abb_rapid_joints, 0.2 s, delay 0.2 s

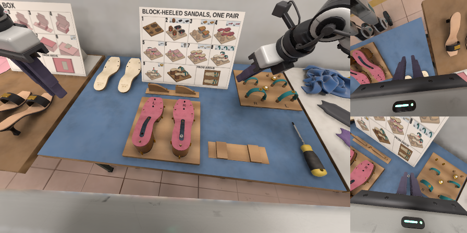R joints 83 56 -74 109 -105 76 30, 551 -221 140, 45 18 -87, 39 -92 1, 10. L joints 118 69 -102 107 103 -100 23, 410 360 180, 0 0 -100, 26 97 0, 19. Torso joints 351. Head 3 55. Camera 142 3 459, 57 3 -82, 5 -100 0
T_ROB_R: MoveAbsJ [82.9,56.1,-73.6,108.8,-105.0,76.0,29.6], vmax, fine, tool0;
T_ROB_R: g_MoveTo 10.1;
T_ROB_L: MoveAbsJ [117.6,69.3,-102.1,107.0,103.0,-100.4,22.7], vmax, fine, tool0;
T_ROB_L: g_MoveTo 18.9;
Set_torso [350.7];
Set_head [2.8,54.9];

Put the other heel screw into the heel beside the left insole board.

T_ROB_R: MoveAbsJ [82.8,51.5,-72.9,118.0,-103.6,77.8,31.6], vmax, fine, tool0;
T_ROB_R: g_MoveTo 8.6;
